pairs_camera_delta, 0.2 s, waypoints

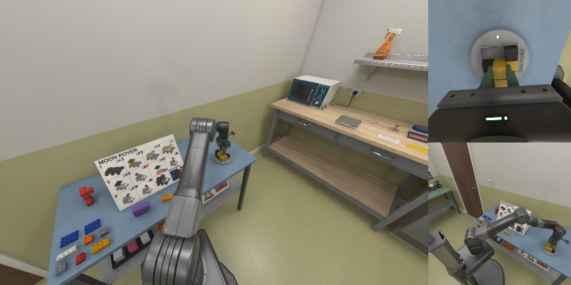R 65 75 1091, 0 80 60, 60 48 -64, 26. Base. Camera 777, 0 -80 -60

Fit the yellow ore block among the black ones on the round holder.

position x=-1 y=+1 z=+1 rotation rx=-0.1 ry=+0.0 rz=+0.0 grip=+14 | base forward=+0 left=+0 turn_left=+0.0
